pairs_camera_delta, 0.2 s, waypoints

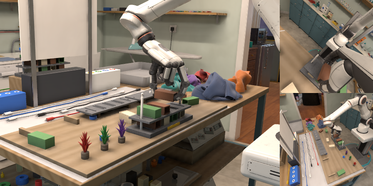R 98 0 1170, -4 97 23, 89 14 -44, 66, tips 21 22 176, 34 109 178, 9 109 178, -15 61 79, -31 60 72. Base. Camera 1233, 3 -97 -23

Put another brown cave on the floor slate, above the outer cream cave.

position x=+25 y=+7 z=+14 rotation rx=-0.2 ry=+7.3 rz=+1.7 grip=-15 thumb thumb_x=+0 thumb_y=+12 thumb_z=-1 index index_x=+0 index_y=-7 index_z=-1 middle middle_x=+0 middle_y=-7 middle_z=-1 ring ring_x=+0 ring_y=+0 ring_z=+0 little little_x=+1 little_y=-1 little_z=+1 | base forward=+0 left=+1 turn_left=+0.0
